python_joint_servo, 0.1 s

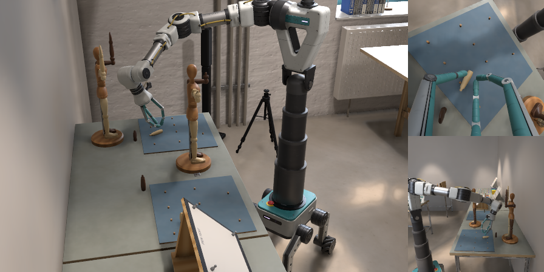R joints 80 52 -102 68 108 -89 -62, 504 -439 59, -40 19 -90, 28 96 8, 18, tips 0 -32 199, 6 3 199, -6 3 200. Torso joints 490. Base. Camera 1920 975 1050, -69 -56 -47, -63 78 0
arm.servo_j([1.391, 0.909, -1.780, 1.181, 1.891, -1.551, -1.084])
arm.gripper.move(0.018)
arm.move_thumb(0.000, -0.032, 0.199)
arm.move_index(0.006, 0.003, 0.199)
arm.move_middle(-0.006, 0.003, 0.200)
torso.move(0.490)
base.move(0.000, 0.000, 0.000)

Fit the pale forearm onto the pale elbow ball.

arm.gripper.move(0.020)
arm.move_thumb(0.000, -0.036, 0.199)
